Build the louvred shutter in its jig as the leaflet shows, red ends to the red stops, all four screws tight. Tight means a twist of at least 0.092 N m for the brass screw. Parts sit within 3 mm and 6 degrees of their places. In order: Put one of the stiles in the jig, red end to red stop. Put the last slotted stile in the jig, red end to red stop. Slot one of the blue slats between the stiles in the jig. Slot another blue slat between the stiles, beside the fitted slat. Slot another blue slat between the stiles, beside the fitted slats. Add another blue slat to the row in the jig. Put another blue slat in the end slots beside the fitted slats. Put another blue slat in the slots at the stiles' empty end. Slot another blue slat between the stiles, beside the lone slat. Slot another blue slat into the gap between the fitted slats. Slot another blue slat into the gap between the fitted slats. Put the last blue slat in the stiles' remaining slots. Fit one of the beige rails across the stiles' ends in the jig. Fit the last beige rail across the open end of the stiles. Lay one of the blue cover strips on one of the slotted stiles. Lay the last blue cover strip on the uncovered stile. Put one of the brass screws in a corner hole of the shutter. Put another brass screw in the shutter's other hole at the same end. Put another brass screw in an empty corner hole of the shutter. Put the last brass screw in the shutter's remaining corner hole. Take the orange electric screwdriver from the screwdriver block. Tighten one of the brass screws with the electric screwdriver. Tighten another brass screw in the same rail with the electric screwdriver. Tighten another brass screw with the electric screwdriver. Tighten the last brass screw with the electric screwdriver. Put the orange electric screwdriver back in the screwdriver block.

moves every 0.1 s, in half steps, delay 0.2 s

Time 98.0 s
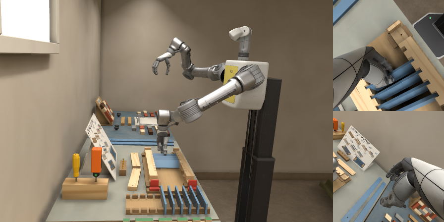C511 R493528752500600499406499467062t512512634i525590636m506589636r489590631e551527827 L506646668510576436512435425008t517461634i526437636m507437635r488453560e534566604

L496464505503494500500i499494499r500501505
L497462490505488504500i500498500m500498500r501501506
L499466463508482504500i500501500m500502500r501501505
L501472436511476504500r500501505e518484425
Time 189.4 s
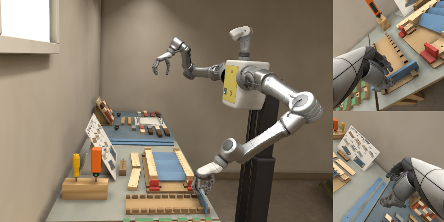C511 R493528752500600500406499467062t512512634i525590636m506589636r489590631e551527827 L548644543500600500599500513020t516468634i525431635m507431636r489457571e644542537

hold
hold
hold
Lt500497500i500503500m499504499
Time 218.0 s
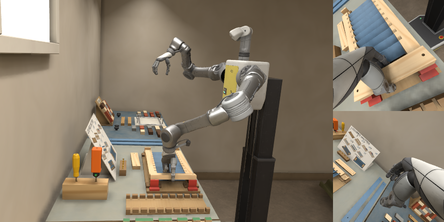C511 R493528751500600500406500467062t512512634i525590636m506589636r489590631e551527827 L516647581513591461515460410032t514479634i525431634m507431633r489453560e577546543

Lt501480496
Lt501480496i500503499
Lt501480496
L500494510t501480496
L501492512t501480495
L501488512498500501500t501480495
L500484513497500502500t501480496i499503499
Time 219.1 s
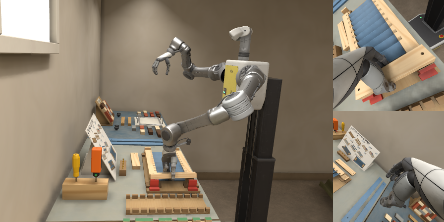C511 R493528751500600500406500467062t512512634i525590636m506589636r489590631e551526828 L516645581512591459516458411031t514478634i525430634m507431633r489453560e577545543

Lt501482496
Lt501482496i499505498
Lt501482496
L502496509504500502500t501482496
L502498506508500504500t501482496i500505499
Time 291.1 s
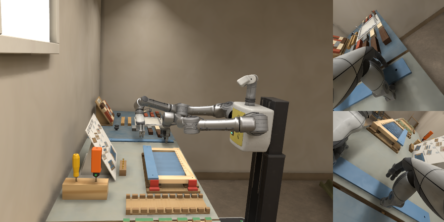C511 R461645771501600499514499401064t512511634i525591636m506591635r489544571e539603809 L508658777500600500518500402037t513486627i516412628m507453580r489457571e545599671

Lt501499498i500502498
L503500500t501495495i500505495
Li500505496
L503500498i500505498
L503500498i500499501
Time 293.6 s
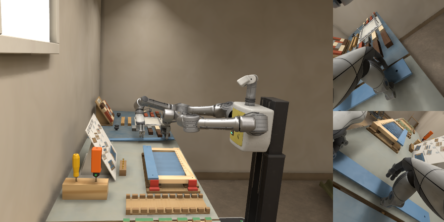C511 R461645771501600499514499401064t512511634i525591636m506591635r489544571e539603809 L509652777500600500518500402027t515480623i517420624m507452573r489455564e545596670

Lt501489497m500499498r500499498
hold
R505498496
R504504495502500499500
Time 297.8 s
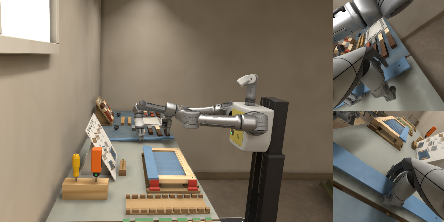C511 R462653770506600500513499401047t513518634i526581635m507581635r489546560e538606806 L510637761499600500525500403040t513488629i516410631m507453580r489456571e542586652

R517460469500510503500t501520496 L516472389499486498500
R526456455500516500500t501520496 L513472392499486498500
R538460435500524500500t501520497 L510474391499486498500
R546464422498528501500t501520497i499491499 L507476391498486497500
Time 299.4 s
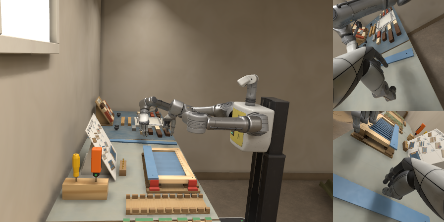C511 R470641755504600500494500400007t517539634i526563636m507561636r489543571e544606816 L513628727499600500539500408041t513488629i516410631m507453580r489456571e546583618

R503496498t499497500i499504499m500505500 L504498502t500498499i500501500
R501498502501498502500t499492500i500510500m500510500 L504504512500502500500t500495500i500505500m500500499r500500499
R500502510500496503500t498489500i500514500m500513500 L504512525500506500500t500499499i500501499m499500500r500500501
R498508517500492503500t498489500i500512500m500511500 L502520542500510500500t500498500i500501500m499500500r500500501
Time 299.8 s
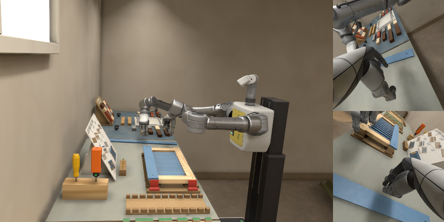C511 R470641756504600500495500400008t517538634i525562635m507563635r489543571e544606816 L513628728499600500539500408038t513486628i516412631m507453580r489456571e546583619

R496510524500492503500t498489500i500511500m500511500 L504530560501516502500t500495499i501505499m500500498r500500498e486516557
R496508524501492504500t498489499i500511500m500511500 L509538577501520502500t500501499i500499499m501500500r500500499
R497506522501492504500t498489499i500511500m500511500 L510542588501522502500t499499500i500501500
R498504514501494504500t498489500i500511500m500511500 L508544595500524500500t500495499i501504499m500500498r500500499
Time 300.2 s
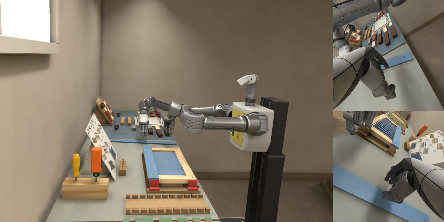C511 R468643760501600500500500400037t514524634i526577635m507578635r489543571e544606816 L513635740499600500529500404033t514483628i517415630m507453579r489456570e543586630

R499500506500496503500t498490500i500509500m500510500 L506544589502524499500t500502500i500499499m500500501r500500501
Ri500506500m500506500 L503546576503520500500
R503498498 L503542556501514502500
L504536538501510502500
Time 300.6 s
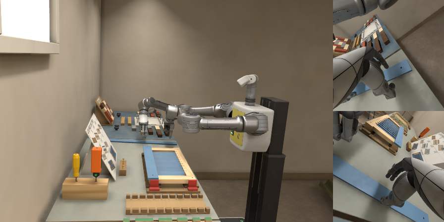C511 R468644763500600500504500400062t512512634i526590635m507590635r489543571e544606816 L514644758501600500513500401035t513484627i516414629m507453580r489457571e542592648

L504528522501506502500
L503518508
L503510500
hold
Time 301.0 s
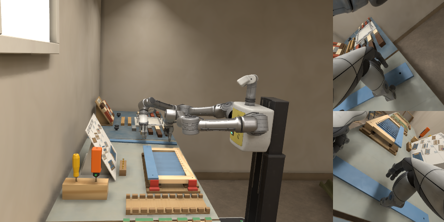C511 R468644762500600500504500400063t512511634i526591635m507591635r489543571e544606816 L514650764500600500508500400037t513486627i516413629m507453580r489456571e542595655

hold
hold
L502502499
L503508498
L504516499
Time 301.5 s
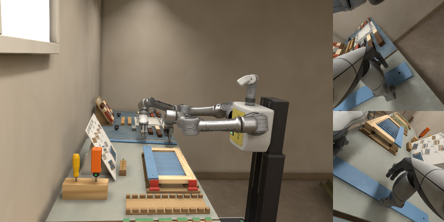C511 R468644762500600500503500400063t512511634i526591635m507591635r489543571e544606816 L514651764500600500508500400037t513486627i516413629m507453580r489456571e542596655

L503520500501502502500
L501520502
L503516500
L502512499
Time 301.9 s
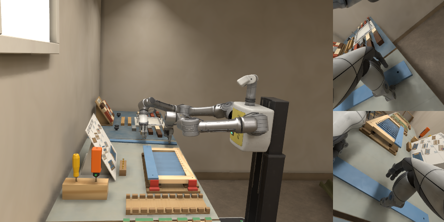C511 R468644762500600500503500400063t512511634i526591635m507591635r489543571e544606816 L514655764500600501507501400037t513486627i516413629m507453580r489456571e543599655

L502508499
hold
hold
hold
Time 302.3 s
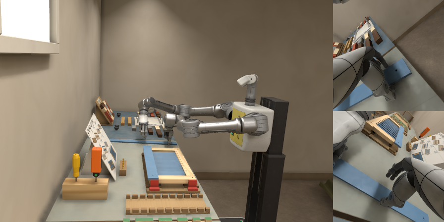C511 R468644762500600500503500400063t512511634i526591635m507591635r489543571e544606816 L514658764500600501507501400037t513486627i516413629m507453580r489456571e543600656

Lt501497496i500503496
L502500496t501495495i500504495
Li500504496
Li499500500
L502498499t500499499i500499501
L503500500t500498500
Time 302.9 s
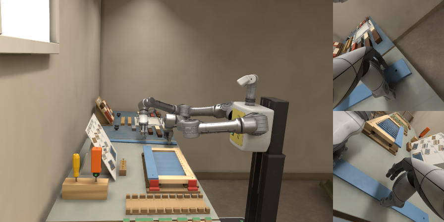C511 R468644762500600500503500400063t512511634i526591635m507591635r489543571e544606816 L514658764500600501507501400031t514482622i516417624m507453580r489456571e543601655

Lt500497500
Lt500501501i500501500
Lt500498500i501504499m500500499r500500499
Lt500496500i501506499m500500497r500500497
Lm500500496
Lt500496499r500500497
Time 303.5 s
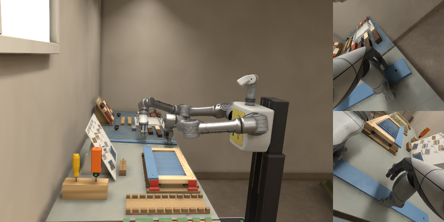C511 R468644762500600500503500400063t512511634i526591635m507591635r489543571e544606816 L514658764500600501507501400030t515481623i517417624m507453580r489456571e543601656

Lt500496499m500500497r500499497
Lt500496499
L503498498t500496500i500504499m500500498
L503494498e498492507
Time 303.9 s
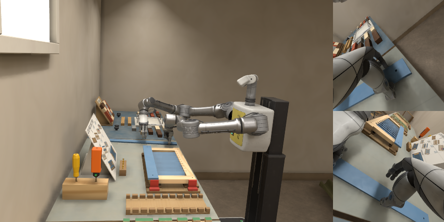C511 R468644762500600500503500400063t512511634i526591635m507591635r489543571e544606816 L514658764500600501507501400028t515480622i517418624m507453575r489456566e543601656

L503490498
L502482499t500496499i500505498
L502476499t500495499
L503472498t500494498i501505498m500499499r500500499
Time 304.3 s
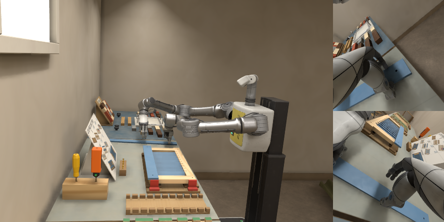C511 R468644762500600500503500400063t512511634i526591635m507591635r489543571e544607816 L514657764499600501507501400027t515479623i516419624m507453574r489455566e543599656

L505474496t500492498i501507498m500499498r500499498
L505478496t500492498i501508498m500500497r500499498
L503484498t500491498i501509498m500500497r500499498
Lt500490498i501510498r500499498
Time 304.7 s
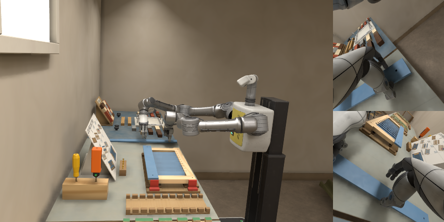C511 R468644762500600500503500400063t512511634i526591635m507591635r489543571e544607816 L514653764500600501507501400027t515479622i517419623m507452573r489455565e542597655

Lt500489498m500499498r500499498
Lt500489498r500500498
Lt501490498m500500498
Lt501490498m500500499r500500499
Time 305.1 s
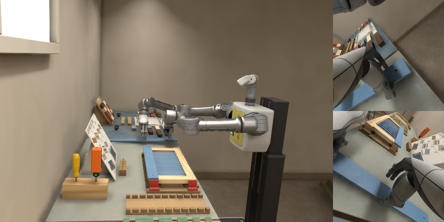C511 R468644762500600500503500400063t512511634i526591635m507591635r489543571e544607816 L514651764500600501507501400027t515478622i516419624m507451569r489454561e542596655

R503502498500500497500 Lt501490498
R502510496 Lt501490498
R499522496501500494500 Lt501490498
R499530498501502492500 Lt501490498
R499528498 Lt501490498
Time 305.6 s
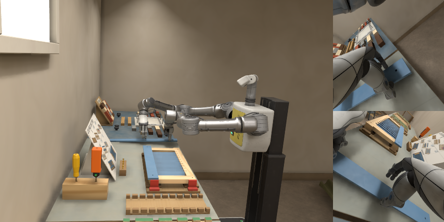C511 R468646762501600500503500400063t512511634i526591635m507591635r489543571e544607815 L514651764500600501507501400027t515478622i516419624m507452568r489454561e542596655

R502524499500500497500 Lt501490498
R504518499 Lt500490497
R507514500 Lt500490497
Lt500490498
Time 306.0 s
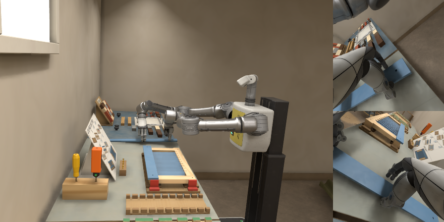C511 R467652762505600500503500400063t512511634i526591635m507591635r489543571e543610813 L514651764500600501507501400027t515478622i516419624m507452568r489454561e542596655

Lt500490498
R502498499 Lt500490498
Lt500490498
Rt501504500i500498500m500498500 Lt500490498
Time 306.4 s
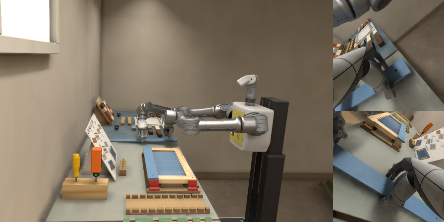C511 R468653762505600500503500400063t512511634i526591635m507591635r489543571e543610813 L514651764500600501507501400027t515478622i516419624m507452568r489454561e542596655

Rt501507500i500495500m500495500 Lt500490498
R502496499i500495500m500495500 Lt500490497
Rt501504500i500495500m500495500 Lt500490497
Rt500499500i500495500m500495500 Lt500490498
Ri500495500m500495500 Lt500490498
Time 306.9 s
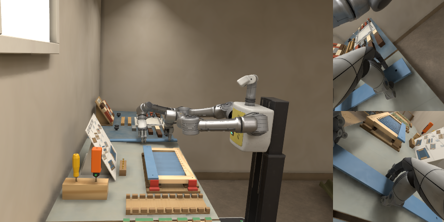C511 R467653762505600500503500400053t513516634i525586635m507586635r489543571e543610813 L514651764500600501507501400027t515478622i516419624m507452568r489454561e542596655

Ri500495500m500495500 Lt500490498
Rt500504500i500499500m500499500 Lt500490498
Rt501513499i500496500m500496499r500500498 Lt500490498
Rt502521497i499493499m500493498r500500497 Lt500490498
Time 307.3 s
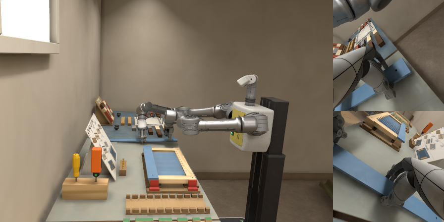C511 R467653762505600500503500400050t513515634i526581636m507581636r489543571e543610813 L514651764500600501507501400027t515478622i516419624m507452568r489454561e542596655

Rt501521496i499491498m500491497r500500497 Lt500490498
Rt501522496i499488498m500488497r500500497 Lt500490497
Rt501521496r500500497 Lt500490497
Rt501521496r500500497 Lt500492498i501508498
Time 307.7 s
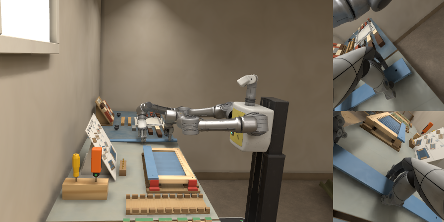C511 R467653762505600500503500400047t513518634i526581635m507581635r489543568e543610813 L514651764500600501507501400027t515478622i516419624m507452568r489454561e542596655

Rt501521496m499489497r500501497 Lt500497500i500503500
Rt501521496r500501497 L503498498t500501500i500499500
Rt501521496r500501497
Rt501521496r500501497 Lt500502500
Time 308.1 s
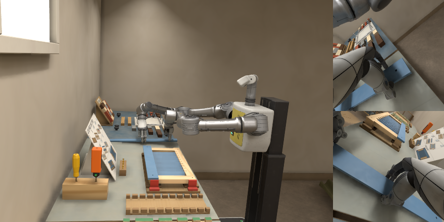C511 R467653762505600500503500400047t513518634i526581636m507581635r489544565e543610813 L514651764500600501507501400027t515478622i516419624m507452568r489454561e542596655

Rt501521496r500501498 L503498498t499504502i500497502m500501504r500502504
Rt501521496r500502499 Lt499507505i500494505m500502508r500503507
Rt501521496 Lt498511508i500491508m500502508r500502507
Rt501521496 L503496498t498509507i500493507m500500507r500501506
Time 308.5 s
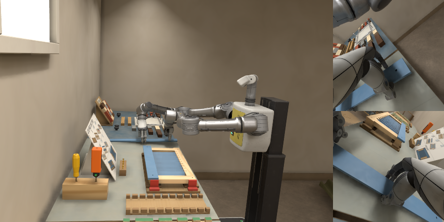C511 R467653762505600500503500400047t513518634i526581636m507581635r489545561e543610813 L515651764500600501507501400030t515481623i516417625m507452569r489454562e542596655

Rt501521496 L503488498t499504504
Rt501521496 L503478498r500500502
Rt501521496 L504466492500498500500m500500501
Rt501521496 L505456484r500500501
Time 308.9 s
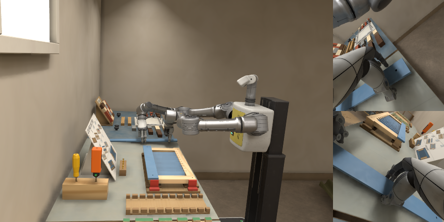C511 R467653762505600500503500400047t513518634i526581636m507581635r489547561e543610813 L515650764500600501507501400045t512491632i516407634m507453579r489457570e542595655

R503490498t501521496 L506448462500496500500
R504482495t501521496 L506444442500492500500
R505470491500502500500t501521496e494496492 L506448422500488500500e501468426
R509462483500506500500t501521496e498488501 L506458407499486498500e504472414
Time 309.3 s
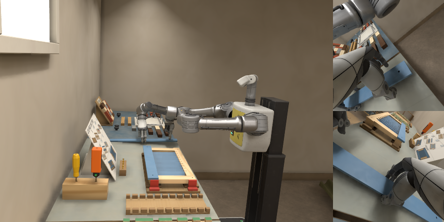C511 R467653762505600500503500400047t513518634i526581636m507581635r489547561e543610813 L515641759499600501510501400044t512491632i516407634m507453580r489457571e541590647

R518456468500510500500t501521496e502484509 L507466394499484498500e511480403
R527456454500516500500t501521496 L507470388499484498500e518486395
R538462435500522500500t501521496 L510470386499484498500e525484395
R547468421501530502500t501521496 L512468382499484498500e532484394
